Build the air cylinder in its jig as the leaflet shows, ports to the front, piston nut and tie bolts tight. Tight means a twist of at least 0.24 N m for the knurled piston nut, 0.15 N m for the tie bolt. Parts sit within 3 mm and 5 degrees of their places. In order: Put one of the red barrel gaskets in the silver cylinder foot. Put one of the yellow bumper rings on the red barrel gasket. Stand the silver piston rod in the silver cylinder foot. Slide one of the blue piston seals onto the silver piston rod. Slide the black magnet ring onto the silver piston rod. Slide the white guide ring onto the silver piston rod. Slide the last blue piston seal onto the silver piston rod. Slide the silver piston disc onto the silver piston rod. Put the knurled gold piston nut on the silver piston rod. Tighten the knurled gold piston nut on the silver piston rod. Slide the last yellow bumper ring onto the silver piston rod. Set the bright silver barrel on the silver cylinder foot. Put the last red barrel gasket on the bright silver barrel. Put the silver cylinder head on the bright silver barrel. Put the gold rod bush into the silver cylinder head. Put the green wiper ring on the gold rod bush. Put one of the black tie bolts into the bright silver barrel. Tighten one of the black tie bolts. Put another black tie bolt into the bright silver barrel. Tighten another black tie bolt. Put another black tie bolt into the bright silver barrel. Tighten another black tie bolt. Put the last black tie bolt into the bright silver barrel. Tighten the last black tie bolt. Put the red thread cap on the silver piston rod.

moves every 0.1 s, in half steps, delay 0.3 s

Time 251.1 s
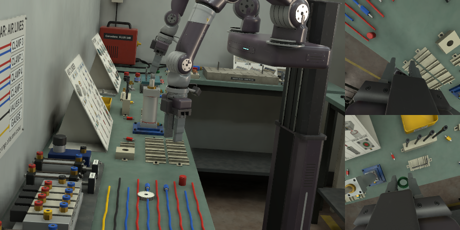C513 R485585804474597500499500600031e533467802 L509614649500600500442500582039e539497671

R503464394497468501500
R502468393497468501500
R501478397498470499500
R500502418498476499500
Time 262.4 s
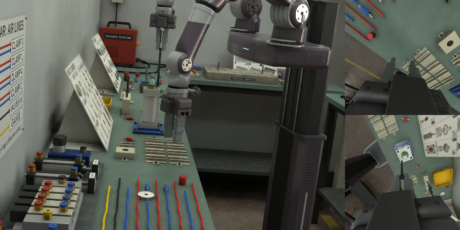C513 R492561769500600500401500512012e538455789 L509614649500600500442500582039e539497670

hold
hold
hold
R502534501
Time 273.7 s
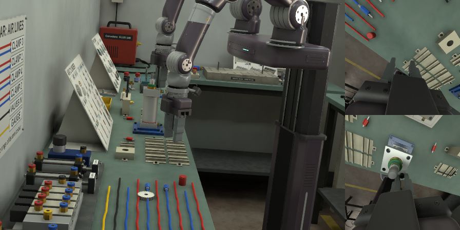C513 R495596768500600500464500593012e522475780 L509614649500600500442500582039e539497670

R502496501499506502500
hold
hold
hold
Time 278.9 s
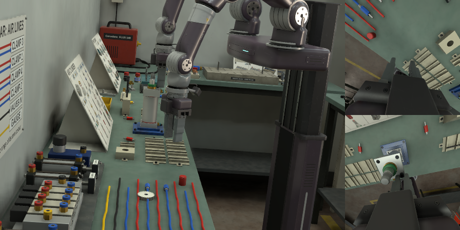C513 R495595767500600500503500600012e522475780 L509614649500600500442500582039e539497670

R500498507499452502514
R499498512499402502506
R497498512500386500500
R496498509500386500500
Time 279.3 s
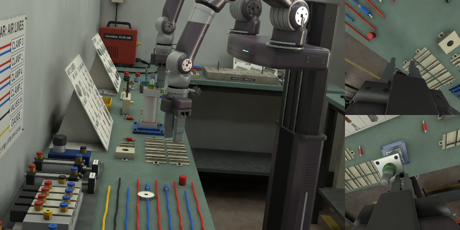C513 R495595767500600500504500600012e522475780 L509614649500600500442500582039e539497670

R494498508502386501500
R493498507502386501500
R494498506500388500500
R493498503500398500500
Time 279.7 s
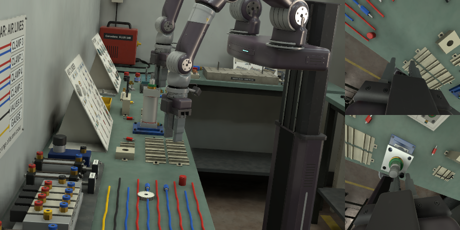C513 R494595769500600499430501572018e521475781 L509614649500600500442500582039e539497670

R496498502499436502500
R501500503499484502482
R506500502500544500500
R512498501501592498500
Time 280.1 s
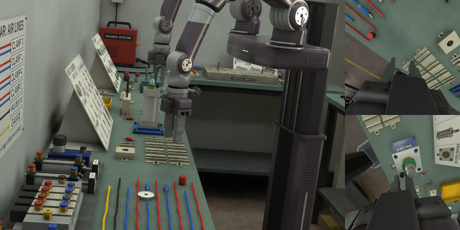C513 R492595770500600500400500495018e520475782 L509614649500600500442500582039e539497670

R511498498500610500500
R512498496500614500500
R511498495498614499500
R509498494498614499500
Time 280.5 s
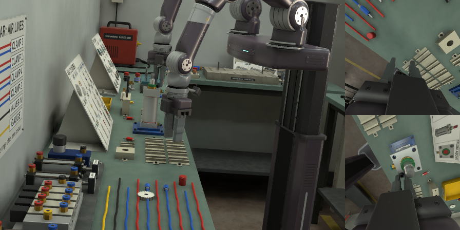C513 R493595770500600500405500532012e521474781 L509614649500600500442500582039e539497670

R507498493498612499500
R504498493498602499500
R502498497498564499500
R502498501500518500514
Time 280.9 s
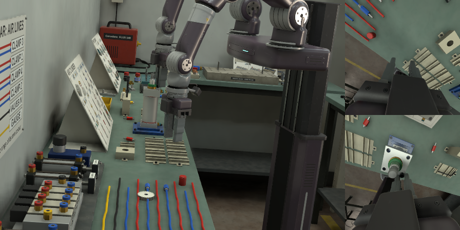C513 R495595768500600500464500593012e521474780 L509614649500600500442500582039e539497670

R501498506500458500505
R499498509499408502500
R498498511499388502500
R496500509500386500500
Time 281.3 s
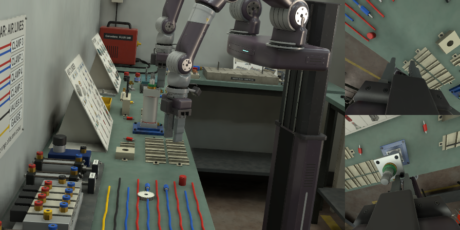C513 R495595767500600500496500600026e521474780 L509614649500600500442500582039e539497670

R494500508500386500500
R494498508500386500500
R494498506500388500500
R493498503502398501500
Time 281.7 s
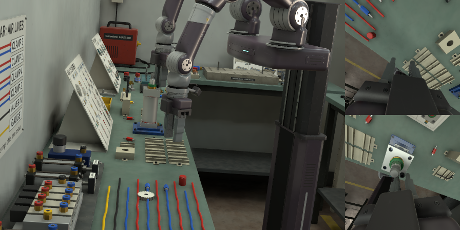C513 R494595769500600500423500564017e520474781 L509614649500600500442500582039e539497670

R496498502502436501500
R502498501500482500483
R506498502500542500500
R511498502500592500500
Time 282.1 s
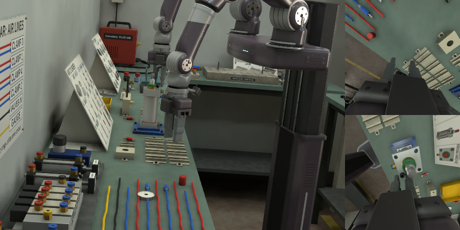C513 R492595770500600500400500490017e520475781 L509614649500600500442500582039e539497670

R512498501500612500500
R511498498500616500500
R509498497500614500500
R508500496498612499500
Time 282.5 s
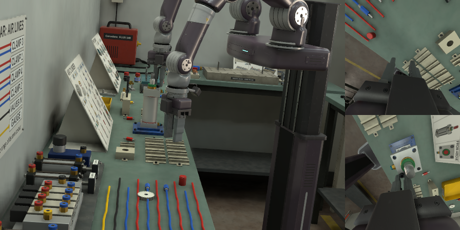C513 R493595770500600500405500532012e520474781 L509614649500600500442500582039e539497670

R504500493498612499500
R503500495500602500500
R501500498499564502500
R502500501499526502500
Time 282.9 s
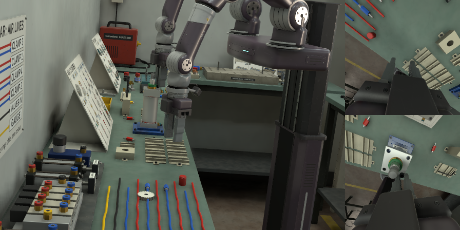C513 R495595768500600500464500593011e521474780 L509614649500600500442500582039e539497670

hold
hold
R500500507498450499514
R499500512498402499507
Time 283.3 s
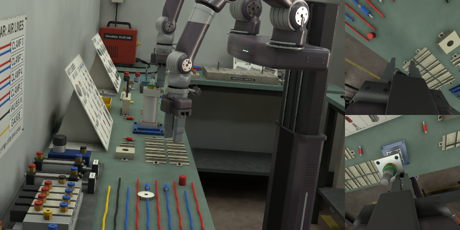C513 R495595767500600500504500600011e521474780 L509614649500600500442500582039e539497670

R498500513500386500500
R496498509502386501500
R496498507502386501500
R494498506500386500500
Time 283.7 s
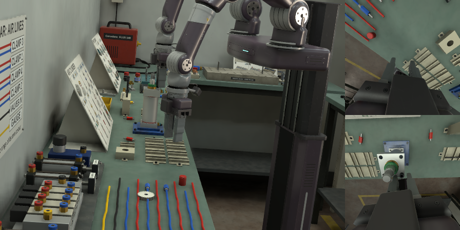C513 R495595768500600499468501595023e521474781 L509614649500600500442500582039e539497670

R492498504500390500500
R495498504500398500500
R498498503500436500500
R501498503499484502482
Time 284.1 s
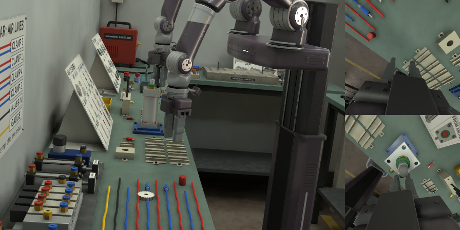C513 R493595770500600500403500525018e520475781 L509614649500600500442500582039e539497670

R506500502499542502500
R512500501500592500500
R514500497501612498500
R511500495501614498500
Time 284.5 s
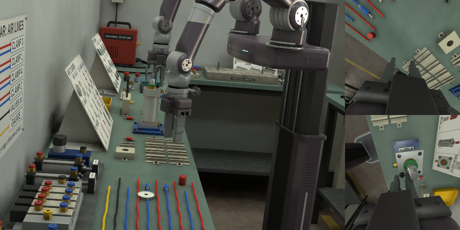C513 R492595770500600500400500492012e520474782 L509614649500600500442500582039e539497670

R509500494500614500500
R509500494498614499500
R506500494498612499500
R504500493498600499500
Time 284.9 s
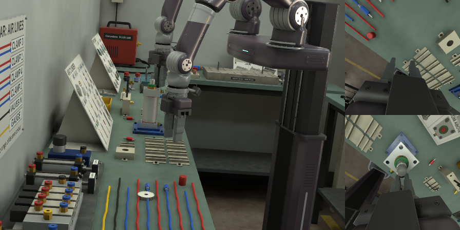C513 R494595769500600501428499569012e521474780 L509614649500600500442500582039e539497670

R502500497499564502500
R502500501499518502515
R501500506498458499505
R499500512498408499500
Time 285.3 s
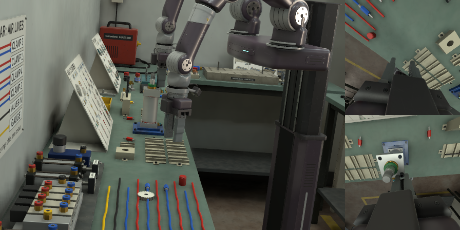C513 R495595768500600500493500600012e521474780 L509614649500600500442500582039e539497670

R495498511500388500500
R496498509500386500500
R494498508500386500500
R493498507499386502500
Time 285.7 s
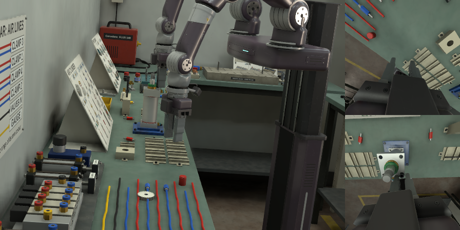C513 R495595768500600500468501595017e520474780 L509614649500600500442500582039e539497670

R494498506499388502500
R493498503502398501500
R496500502502436501500
R501500503500482500483
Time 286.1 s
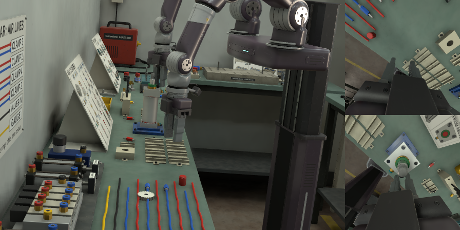C513 R493595770500600499406501535017e520474781 L509614649500600500442500582039e539497670

R506498502500542500500
R512498501500592500500
R513498499500612500500
R511498498500614500500
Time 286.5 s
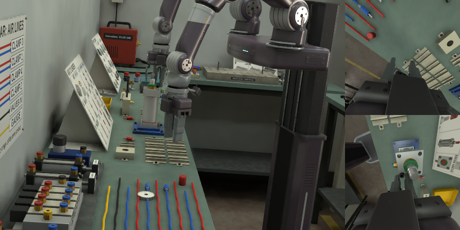C513 R492596770500600500400500492012e519475781 L509614649500600500442500582039e539497670

R509498497500614500500
R508498496498614499500
R504498493497612501500
R503498495500602500500
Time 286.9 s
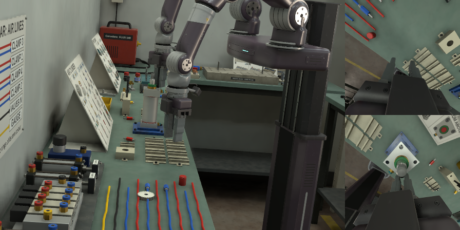C513 R494596769500600501428500569012e520474780 L509614649500600500442500582039e539497670

R502498497500564500500
R502498501499526502500
hold
R502498504498502499500
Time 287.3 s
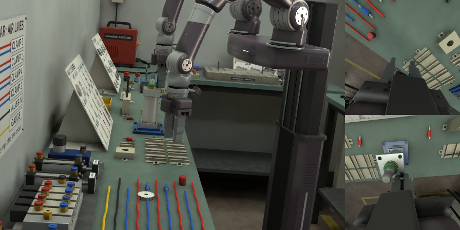C513 R495596768500600500492500600012e520474779 L509614649500600500442500582039e539497670

hold
R502498504500500500500
hold
hold
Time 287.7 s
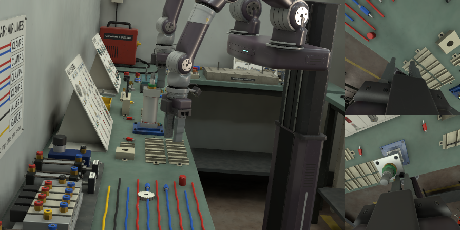C513 R495596767500600500504500600012e520474780 L509614649500600500442500582039e539497670

R500496507500450500514
R499496512500400500506
R498496513500386500500
R497498512502386501500
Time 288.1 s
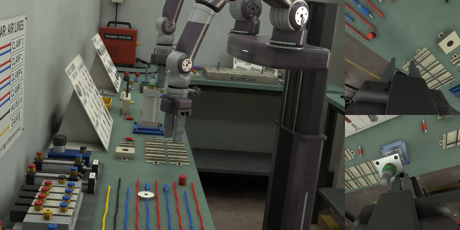C513 R495596767500600500504500600012e520474779 L509614649500600500442500582039e539497670

R494500508501386503500
R493500507500386500500
R492498504500390500500
R493498503500400500500
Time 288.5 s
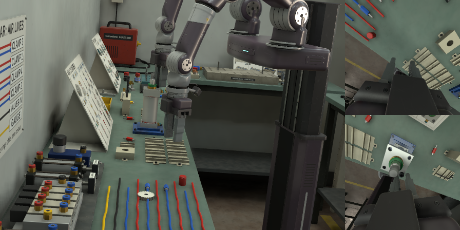C513 R494595770500600500422500563018e520474781 L509614649500600500442500582039e539497670

R496500502500436500500
R500500500500482500482
R504498501500542500500
R510498499500592500500
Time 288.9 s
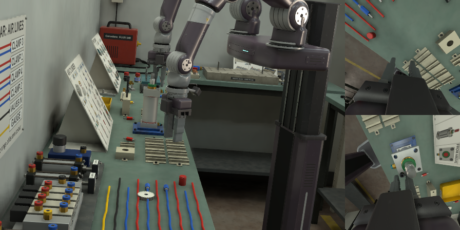C513 R492595770500600500400500490018e519475782 L509614649500600500442500582039e539497670

R511498498500612500500
R511498498500614500500
R509498497500614500500
R506498494500614500500
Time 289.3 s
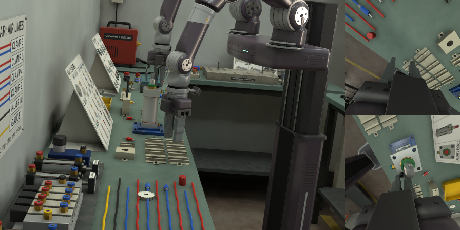C513 R493596770500600500402500521012e519474781 L509614649500600500442500582039e539497670

R504498493500612500500
R503498495497602501500
R502498497497564501500
R500498500500518500514
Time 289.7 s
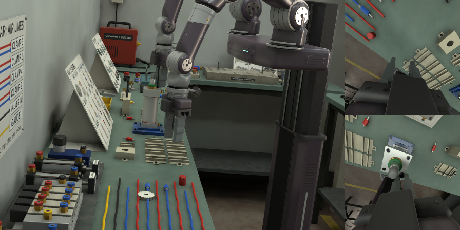C513 R495596769500600501454500589012e520474780 L509614649500600500442500582039e539497670

R500498507500458500505
R498498511499408502500
R498498511500388500500
R496498509500386500500
